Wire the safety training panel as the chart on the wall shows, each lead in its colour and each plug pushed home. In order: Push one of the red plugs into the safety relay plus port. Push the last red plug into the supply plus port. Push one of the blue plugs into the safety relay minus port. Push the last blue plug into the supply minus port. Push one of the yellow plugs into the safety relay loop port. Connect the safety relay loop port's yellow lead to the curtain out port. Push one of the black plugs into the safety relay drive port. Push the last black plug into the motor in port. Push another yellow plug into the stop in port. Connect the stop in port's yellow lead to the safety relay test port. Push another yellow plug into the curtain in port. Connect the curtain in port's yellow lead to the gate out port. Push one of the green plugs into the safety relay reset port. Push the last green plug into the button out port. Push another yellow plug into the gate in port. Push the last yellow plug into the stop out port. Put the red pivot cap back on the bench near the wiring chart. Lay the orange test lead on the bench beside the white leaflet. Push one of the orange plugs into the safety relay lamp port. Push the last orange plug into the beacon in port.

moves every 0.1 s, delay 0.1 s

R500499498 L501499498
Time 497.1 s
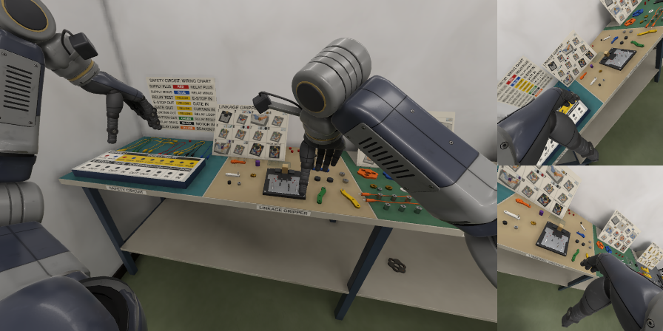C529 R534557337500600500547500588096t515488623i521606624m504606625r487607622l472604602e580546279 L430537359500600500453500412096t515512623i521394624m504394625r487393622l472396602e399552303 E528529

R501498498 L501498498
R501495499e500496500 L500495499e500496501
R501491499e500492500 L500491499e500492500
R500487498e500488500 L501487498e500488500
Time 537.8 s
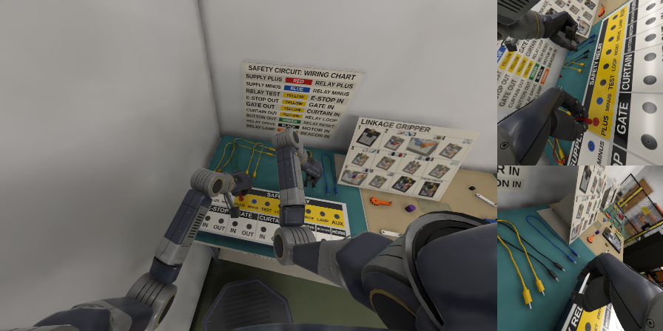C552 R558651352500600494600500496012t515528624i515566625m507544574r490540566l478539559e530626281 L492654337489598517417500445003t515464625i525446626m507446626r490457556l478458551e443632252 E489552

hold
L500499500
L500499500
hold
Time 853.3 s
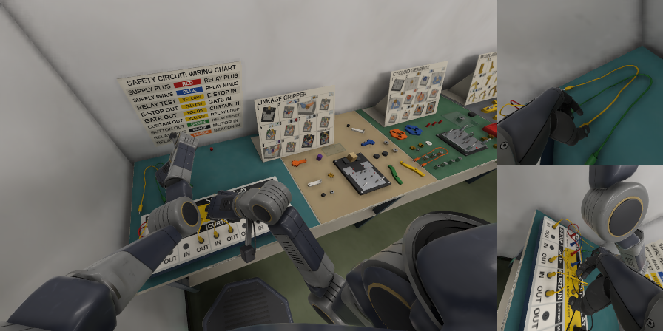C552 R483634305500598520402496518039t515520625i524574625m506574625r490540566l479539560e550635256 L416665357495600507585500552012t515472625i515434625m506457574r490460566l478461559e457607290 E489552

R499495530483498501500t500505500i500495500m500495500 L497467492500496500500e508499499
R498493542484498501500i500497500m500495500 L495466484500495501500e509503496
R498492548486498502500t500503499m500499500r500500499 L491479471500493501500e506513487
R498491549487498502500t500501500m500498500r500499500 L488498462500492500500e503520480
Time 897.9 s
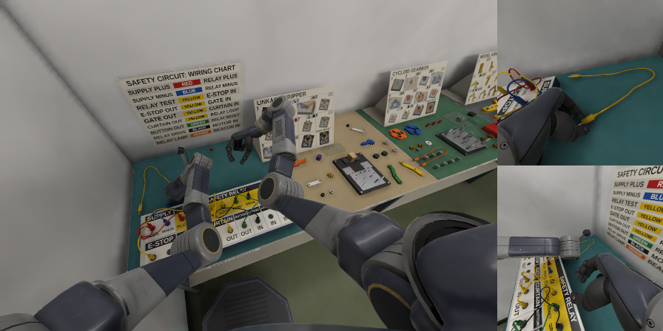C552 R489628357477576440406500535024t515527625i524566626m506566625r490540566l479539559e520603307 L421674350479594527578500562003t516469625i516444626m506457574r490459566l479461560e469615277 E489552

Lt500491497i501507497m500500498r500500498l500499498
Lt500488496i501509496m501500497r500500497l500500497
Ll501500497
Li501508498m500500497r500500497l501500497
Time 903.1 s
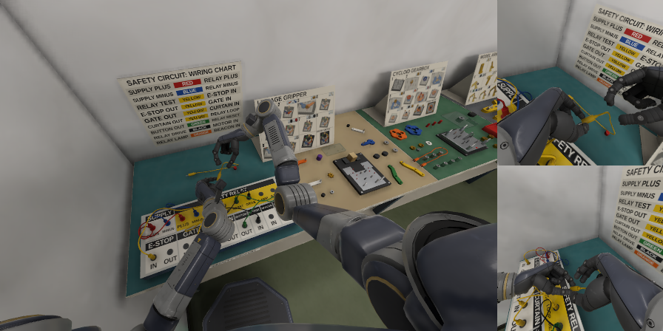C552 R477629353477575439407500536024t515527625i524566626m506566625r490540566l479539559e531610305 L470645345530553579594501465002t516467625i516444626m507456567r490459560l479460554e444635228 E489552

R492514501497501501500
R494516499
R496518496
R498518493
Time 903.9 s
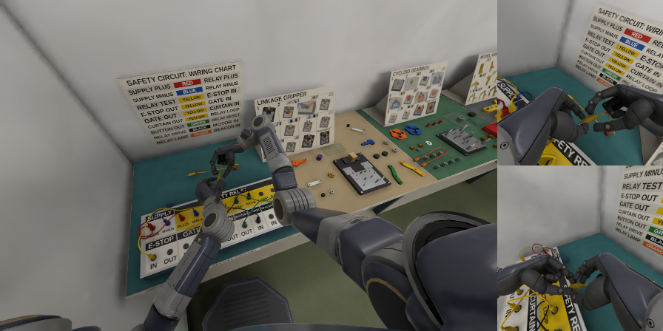C552 R473641351475574437407500536019t515530625i524563626m506564625r490540566l479539559e530612302 L470645345530553579594501465002t516467625i516444626m507456567r490459560l479460554e444635227 E489552

Rt500505500i500494500m500496500
Rt500505500i500494500m500496500
Rt500505500i500494500m500495500
Rt500505500i500494500m500501500
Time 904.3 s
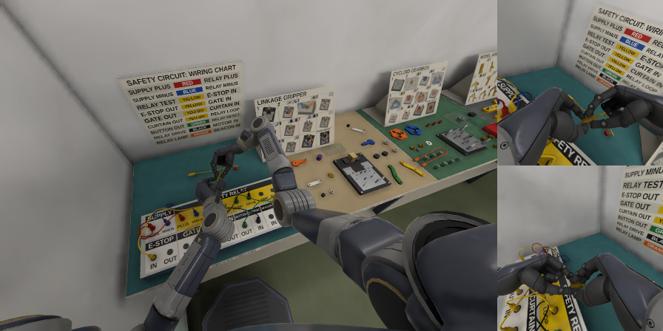C552 R473642351475574437407500536007t515536625i524556626m506560625r490540566l479539559e530613302 L470645345530553579594501465002t516467625i516444626m507456567r490459560l479460554e444635227 E489552

Rt500500499i500494500
Ri500493498
Rt500506498i499496498m500496499
Rt501513497i498496498m500493498r500500497l500500498
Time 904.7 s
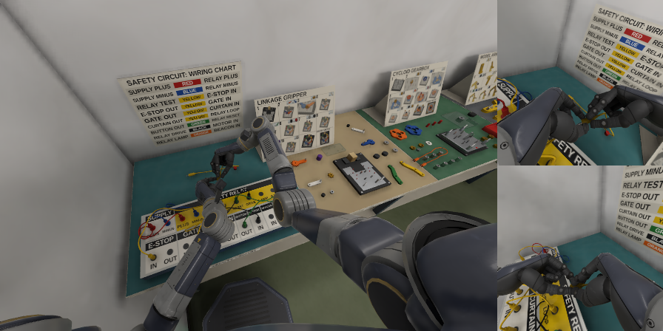C552 R473642351475574437407500536002t515537624i523546624m506561625r490540566l479539559e530613302 L470645345530553579594501465002t515467625i516444626m507456567r490459560l479460554e444635227 E489552

hold
Rt501513496i499499499m500493497r500500497l501500497
Rt501513496i500501500r500500498
Rt501508497i501505501m500496498r500500499l501500500
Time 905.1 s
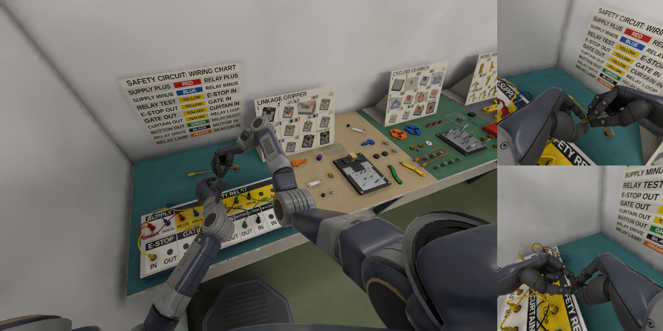C552 R473642351475574437407500536000t515539625i522547624m507561626r490540563l479540556e530613302 L470645345530553579594501465002t515467625i516444626m507456567r490459560l479460554e444635227 E489552

Rt501497499i501512501m500501499r500500502l500500502
Rt500489500i502517501m500505500r500501503
Rt500488500i501516500m500505499r500500502
Ri500513500r500500502l500500502
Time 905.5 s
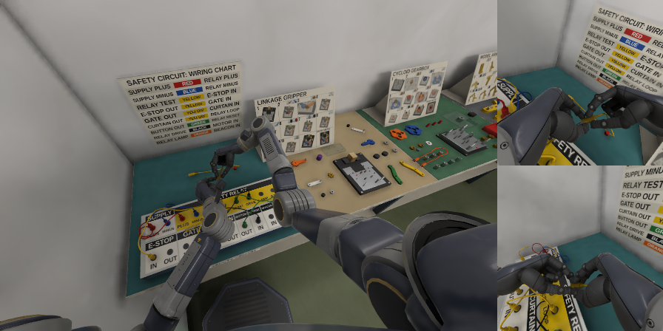C552 R473642351475574437407500536014t515533624i524559625m507564625r490540565l479539558e530613302 L470645345530553579594501465002t516467625i516444626m507456567r490459560l479460554e444635227 E489552

Ri500505500m500502500
Rt500499500
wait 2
R501500499
R501501500
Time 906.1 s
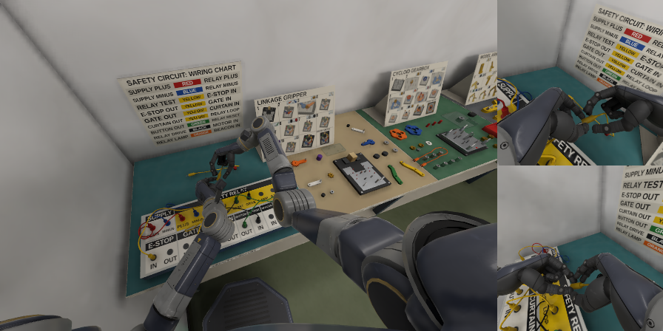C552 R473642351475574437407500536025t515527624i524567625m507567625r490540566l479539560e530613302 L470645345530553579594501465002t516467625i516444626m507456567r490459560l479460554e444635227 E489552

R501501500
hold
hold
R500499499t500505500i500495500m500495500
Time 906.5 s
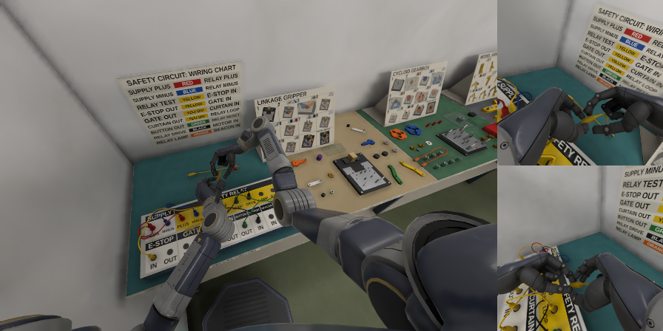C552 R473642351475574437407500536025t515527624i524567625m507567625r490540566l479539560e530613302 L470645345530553579594501465002t516467625i516444626m507456567r490459560l479460554e444635227 E489552

hold
Ri500494500m500495500
Rt500504500i500494500m500495500
Ri500494500m500495500
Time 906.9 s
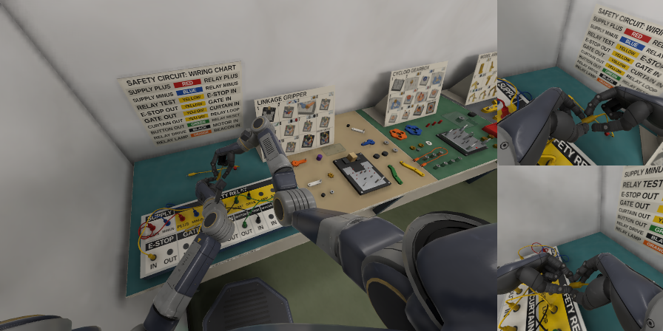C552 R473642351475574437407500536016t515531624i524562626m507562625r490540566l479539560e530612302 L470645345530553579594501465002t516467625i516444626m507456567r490459560l479460554e444635227 E489552

Rt500503500i500494500m500499500
Rt500504500i500494499
Rt500504500i499494499
Rt500504500i499499499
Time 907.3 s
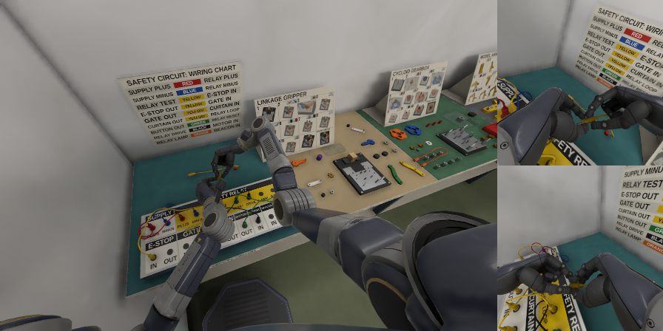C552 R473642351475574437407500537008t515535624i524555626m507560626r490540566l479539560e530612302 L470645345530553579594501465002t515467625i516444626m507456567r490459560l479460554e444635227 E489552

Rt500503499i499497499m499496499
Rt501510496i498494498m499493497r500501498l500500498
Rt502516494i498491497m499490496r500500497l501500497
Rt501511496i498494498m500493497r500500497
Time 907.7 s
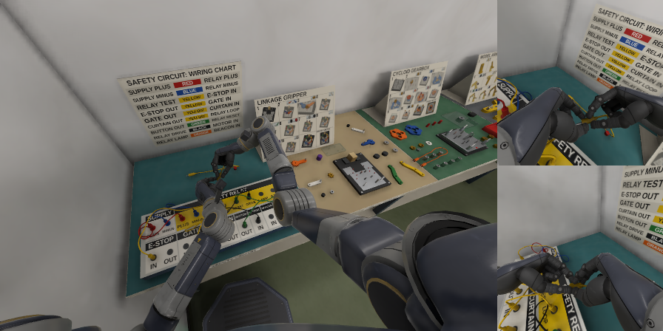C552 R473642351475574437407500536004t515537624i524553625m506559626r490540566l478539559e530612302 L470645345530553579594501465002t515467625i516444626m507456567r490459560l479460554e444635227 E489552

Rr500500497l501501497
Ri499495498r500500497
Rr500500497l500500498
Rr500500497l500500498
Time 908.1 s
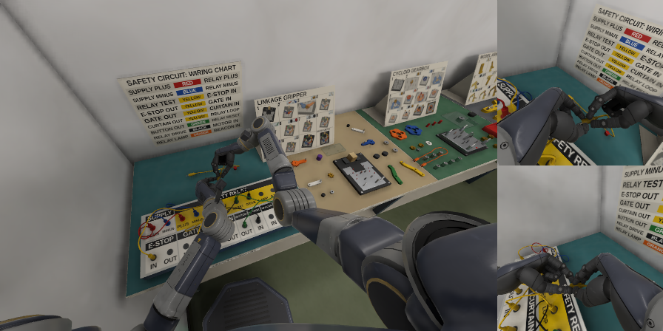C552 R473642351475574437407500536003t515538624i523552625m506559625r490540562l479540555e530612302 L470645345530553579594501465002t516467625i516444626m507456567r490459560l479460554e444635227 E489552

hold
Rr500501497l500501498
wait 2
Rt501505499i499498500m500497499
Rt500499500i500499500m500499500r500499501l500500501
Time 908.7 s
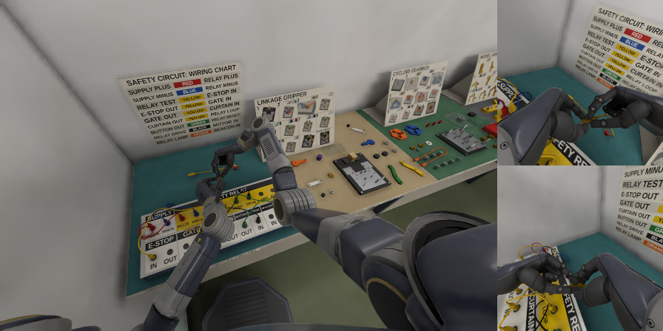C552 R473642351475574437407500537003t515538624i524552625m506559625r490541557l478541552e530612302 L470645345530553579594501465002t516467625i516444626m507456567r490459560l479460554e444635227 E489552

Rt500499500i500501500m500501500
Rt500498500i500503500m500503500
Rt500497500i500505500m500504500
Rt500492500i501513500m500508499r500500502l500499501
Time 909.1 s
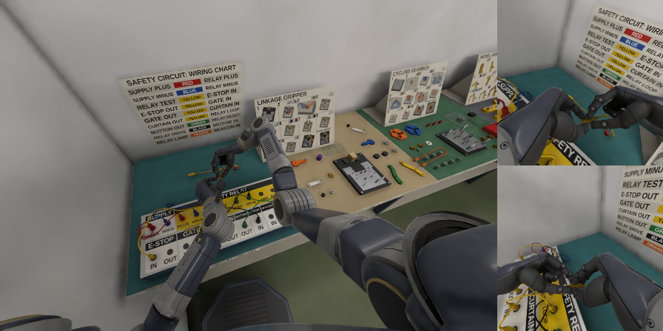C552 R473642351475574437407500537006t515535624i524553625m506561626r490540558l478541553e530612302 L470645345530553579594501465002t516467625i516444626m507456567r490459560l479460554e444635227 E489552

Rt500493500i500513499m500506499r500500503l501499504
Ri500509500m500502500r500499503
Ri499503500r500500502l501499504
Rr500500502
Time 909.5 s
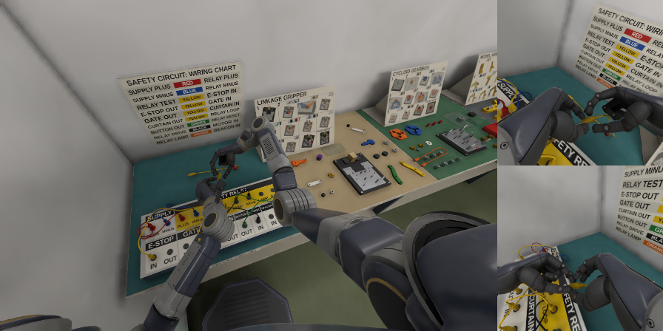C552 R473642351475574437407500536024t515528624i524566625m506568625r490540561l479540556e530612302 L470645345530553579594501465002t516467625i516444626m507456567r490459560l479460554e444635227 E489552

Rr500500502l500500502
R500500499r500500502l500500502
R501500500r500500502l500500501
R501500500
Rr500501501
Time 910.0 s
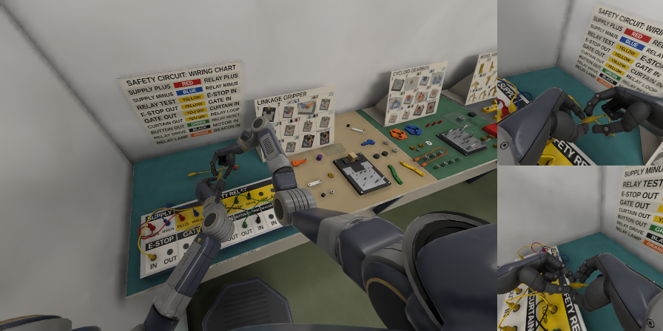C552 R473643351475574437407500536024t515528624i524567625m506566625r491540564l479539559e530612302 L470645345530553579594501465002t516467625i516444626m507456567r490459560l479460554e444635227 E489552

Rr500501501
Rt500503501i500497501m500495500
Rt500504501
Rt500505500i500495500m500494500
Rt500506500i500493500m500494500
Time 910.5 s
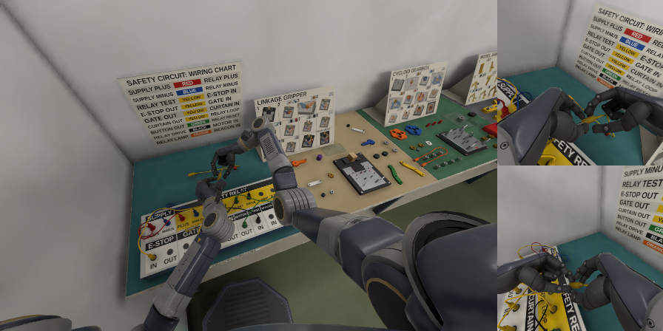C552 R473643351475574437407500536019t515530625i524565626m506563626r491540566l479539559e530612302 L470645345530553579594501465002t516467625i516444626m507456567r490459560l479460554e444635227 E489552

Rt500506500i500493500m500494500
Rt500505500i500494500m500494500
Ri500493499m500500499
Ri500496499m500498499
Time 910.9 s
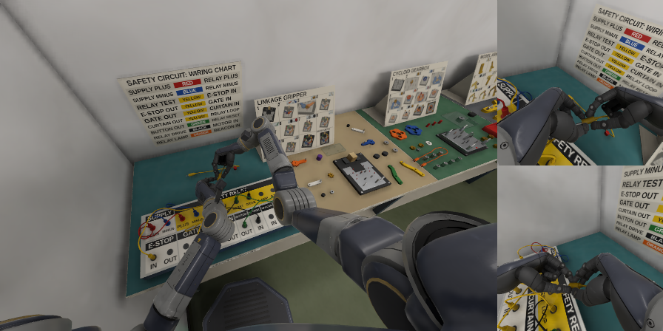C552 R473643351475574437407500537007t515535625i524557626m506558626r491540566l479539559e530612302 L470645345530553579594501465002t515467625i516444626m507456567r490459560l479460554e444635227 E489552

Rt501509497i499496498m500495497r499500499
Rt501515495i498494497m499491497r499500497l500500497
hold
Ri499493498r500500497l501500497
